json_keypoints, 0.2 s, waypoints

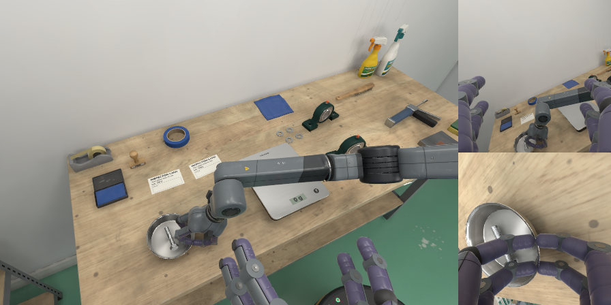R 839 13 24, 44 16 -88, -83 -31 -47, 0, tips 22 -8 155, 22 11 156, -22 11 156, -22 -7 156. L 561 166 519, 51 -86 -7, -82 -45 -35, 151, tips 22 88 176, 22 -88 176, -22 -88 176, -22 88 176. Camera 610 298 845, 21 -62 -76, -94 -33 0
{"right": {"points": [786.2, -6.5, 130.4, 847.4, 15.7, 29.1, 830.9, 9.4, 19.7], "thumb": [22.0, -8.1, 155.3], "index": [22.1, 10.8, 155.7], "middle": [-22.1, 11.2, 155.8], "ring": [-22.1, -7.2, 156.2]}, "left": {"points": [500.4, 268.9, 527.8, 490.8, 126.8, 489.8, 631.4, 204.7, 549.1], "thumb": [22.1, 87.6, 175.9], "index": [22.1, -87.7, 175.8], "middle": [-22.1, -87.7, 175.8], "ring": [-22.1, 87.7, 175.8]}}

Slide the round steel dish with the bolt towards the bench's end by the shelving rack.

{"right": {"points": [782.3, 30.8, 126.3, 843.0, 54.0, 25.0, 826.5, 47.7, 15.6], "thumb": [22.0, 5.9, 145.3], "index": [22.1, -15.2, 136.9], "middle": [-22.1, -15.1, 137.1], "ring": [-22.1, 18.8, 134.2]}, "left": {"points": [501.0, 269.4, 527.4, 491.3, 127.3, 489.4, 632.0, 205.1, 548.6]}}
